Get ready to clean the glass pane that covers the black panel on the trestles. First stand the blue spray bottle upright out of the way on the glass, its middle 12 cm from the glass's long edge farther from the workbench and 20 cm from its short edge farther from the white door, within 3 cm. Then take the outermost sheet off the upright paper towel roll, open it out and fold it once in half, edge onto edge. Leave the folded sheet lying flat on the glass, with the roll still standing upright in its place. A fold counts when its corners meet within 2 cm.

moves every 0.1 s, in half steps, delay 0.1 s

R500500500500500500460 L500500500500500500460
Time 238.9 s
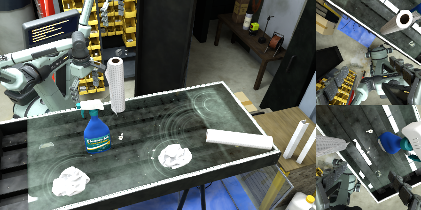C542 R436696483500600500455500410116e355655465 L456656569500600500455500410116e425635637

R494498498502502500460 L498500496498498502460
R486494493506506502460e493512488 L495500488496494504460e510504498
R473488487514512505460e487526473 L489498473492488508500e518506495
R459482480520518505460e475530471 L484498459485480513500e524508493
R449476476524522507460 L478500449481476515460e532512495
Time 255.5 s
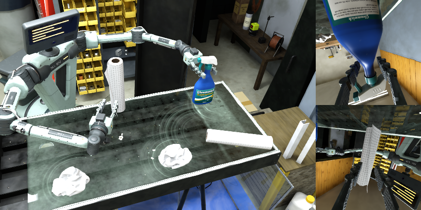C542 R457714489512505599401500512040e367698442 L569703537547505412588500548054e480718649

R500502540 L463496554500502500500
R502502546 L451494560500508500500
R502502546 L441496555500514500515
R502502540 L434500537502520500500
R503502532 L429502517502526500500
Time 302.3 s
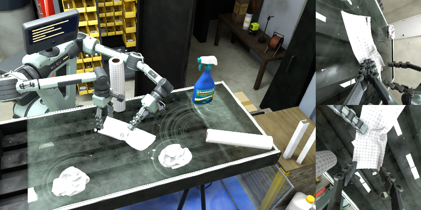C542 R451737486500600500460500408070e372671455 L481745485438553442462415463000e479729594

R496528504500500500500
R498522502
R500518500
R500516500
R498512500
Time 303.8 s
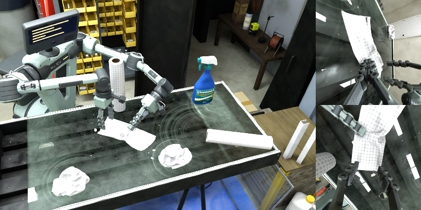C542 R454735484500600500459500409060e373671456 L481745485438553442462415463000e479729594

R558502463500510500460e541502516
R558506463498510500500
R554508464498510500460
R548512468498508498462
R531520477498506498500
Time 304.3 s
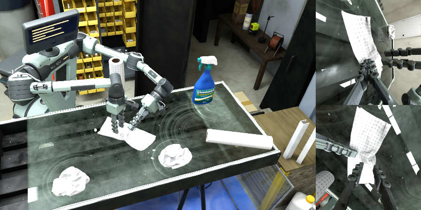C542 R467735475499600500453500412031e385673460 L481745485438553442462415463000e479729594

R515526489
R504526492
R500526496
R500524496
R500520496
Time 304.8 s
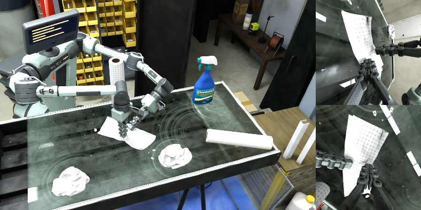C542 R472741470499600500450499414000e388676459 L481745485438553442462415463000e479729594

R500514496e498500500
R500510498
R500504500
hold
R500494500
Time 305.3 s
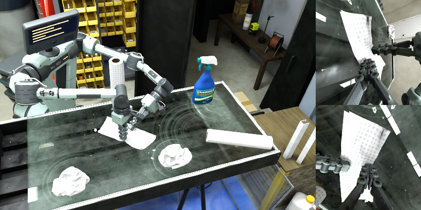C542 R472745470500600500450499414000e388677459 L481745485438553442462415463000e479729594

R500486500
R500474498
R500464498
R498454498
R498450496
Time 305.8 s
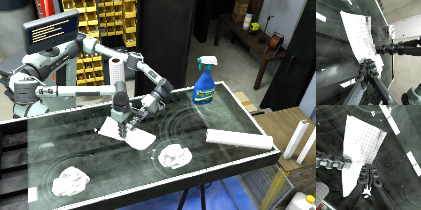C542 R472739469500600499449499414000e388676460 L481745485438553442462415463000e479729594

R498458494
R498472496
R498488498
R500496498
hold
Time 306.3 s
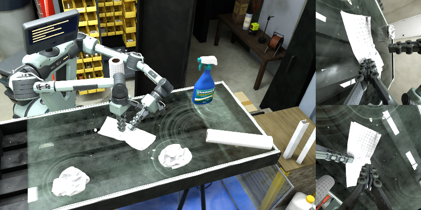C542 R472730468500600500449500414000e387673461 L481745485438553442462415463000e479729594

hold
L500500500
L502498502
L504490506
L506480510
L507468516
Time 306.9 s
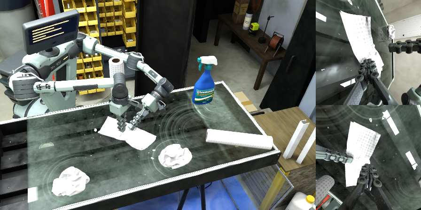C542 R472730468500600500449499414000e387673461 L481744486438553442462415463000e479729595

L509460520e507476514
L509456520e507472514
L507454518
L503464512
L504476508
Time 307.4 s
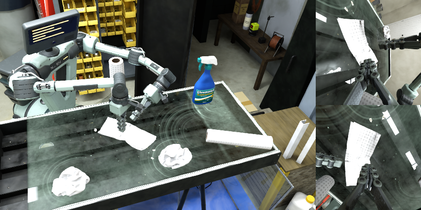C542 R472730468500600500449499414000e387673461 L483734490439553442462415463000e481723598

L504490504
hold
hold
hold
R494492494 L500488502
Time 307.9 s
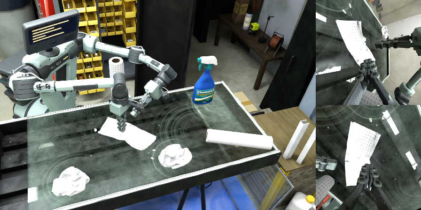C542 R472730468500600500449499414000e387673461 L484730492438553442462415463000e481721598

R489480485500500500540e488490499 L502474504500500500540
R479462475500500500540e478484499 L502452506500500498540
R469446467500500500540e472484497 L504434510500500500540
R462434460500500500540e466484494 L505420512500500500540
R460428460500500500540e468482497 L505416512500500500540
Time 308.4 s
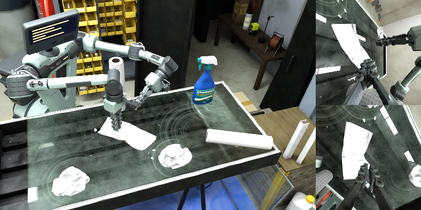C542 R466720462500600500450499414012e383670460 L485718494438553442462415463000e481716598

R460428460500500500540e472482499 L504418510500500500540
R462434464500500500540e478484501 L504424510500500500540
R471450473500500502540 L504444508500500500540
R483468483500500502540 L504464506500500500540
R494486494500500502540 L504484502500500500540
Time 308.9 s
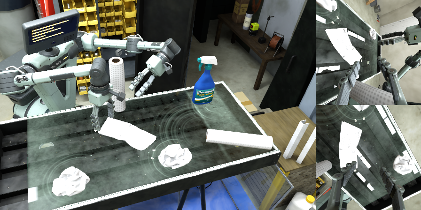C542 R457704453500600500449500414074e375666460 L486700497439553442461415463055e479703595

R498496498500500500528 L502496500500500500540
L500500500500500500532
hold
L500500500
hold
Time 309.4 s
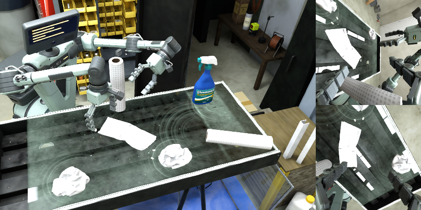C542 R456702452500600500450500414116e375666460 L486697497439554442461416463116e478702594

hold
hold
hold
hold
hold
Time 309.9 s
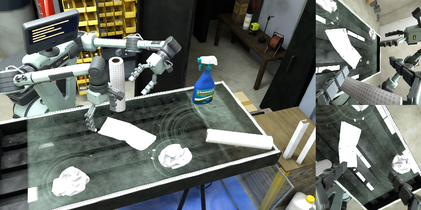C542 R456702452500600500450500414116e375666460 L486697497439553442461416463116e478702594

hold
hold
hold
hold
hold
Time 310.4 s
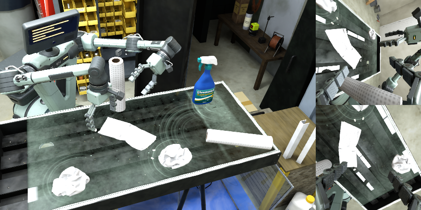C542 R456702452500600500450500414116e375666460 L486697497439553442461416463116e478702594

done
